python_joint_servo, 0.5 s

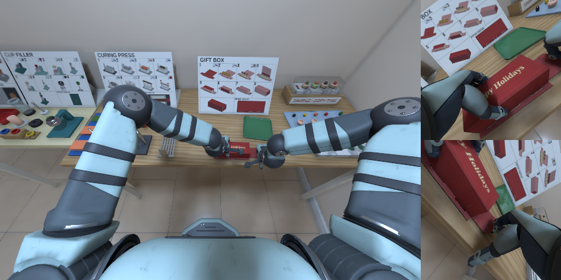R joints 117 34 37 127 54 41 -6, 448 -236 11, -1 -18 -98, 100 -5 0, 46, tips 13 -10 103, 17 35 54, 3 62 105, -9 32 49. L joints 112 -4 50 102 38 26 16, 484 -87 30, -2 -31 -95, -100 5 0, 58, tips 12 -5 104, 18 -75 105, 3 -76 105, -10 -76 103. Torso joints 684. Base. Head 0 54. Camera 127 -2 607, 58 0 -81, 0 -100 0
right.servo_j([2.035, 0.595, 0.649, 2.223, 0.944, 0.710, -0.113])
right.gripper.move(0.046)
right.move_thumb(0.013, -0.010, 0.103)
right.move_index(0.017, 0.035, 0.054)
right.move_middle(0.003, 0.062, 0.105)
right.move_ring(-0.009, 0.032, 0.049)
left.servo_j([1.951, -0.073, 0.881, 1.779, 0.659, 0.459, 0.278])
left.gripper.move(0.058)
left.move_thumb(0.012, -0.005, 0.104)
left.move_index(0.018, -0.075, 0.105)
left.move_middle(0.003, -0.076, 0.105)
left.move_ring(-0.010, -0.076, 0.103)
torso.move(0.684)
base.move(0.000, 0.000, 0.000)
head.move(0.000, 0.949)

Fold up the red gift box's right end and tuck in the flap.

right.servo_j([2.046, 0.563, 0.667, 2.228, 0.970, 0.687, -0.068])
right.gripper.move(0.047)
right.move_thumb(0.013, -0.011, 0.103)
right.move_middle(0.005, 0.062, 0.104)
right.move_ring(-0.009, 0.032, 0.050)
left.servo_j([1.949, -0.074, 0.881, 1.777, 0.657, 0.459, 0.277])
left.gripper.move(0.043)
left.move_thumb(0.015, -0.048, 0.093)
left.move_index(0.017, -0.048, 0.101)
left.move_middle(0.003, -0.063, 0.103)
left.move_ring(-0.010, -0.070, 0.103)
